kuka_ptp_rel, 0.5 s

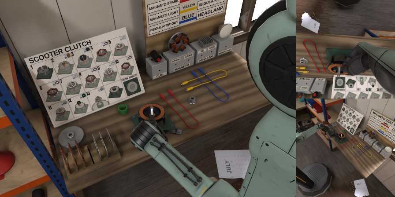R joints 0 -9 97 -26 -55 -120, 535 -131 77, 70 -68 -23, -2 30 -95, 0, tips 20 48 149, 23 64 150, 8 54 76, -14 51 67. Torso joints 833. Camera 30 248 856, 56 -41 -72, -64 -76 -6

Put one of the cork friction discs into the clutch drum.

PTP_REL {A1 -0.03, A2 0.39, A3 -2.26, A4 -0.62, A5 1.65, A6 1.07}
